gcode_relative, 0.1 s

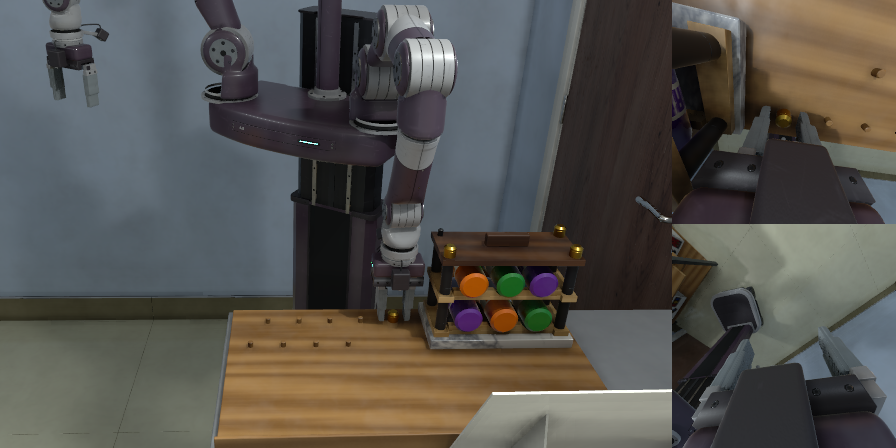R 214 -512 317, 0 0 -100, 0 -100 0, 94. L 249 322 28, 0 0 -100, 52 -85 0, 39. Base. Camera 1273 692 752, -80 -40 -44, -46 89 4

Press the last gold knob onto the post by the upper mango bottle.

G4 P0
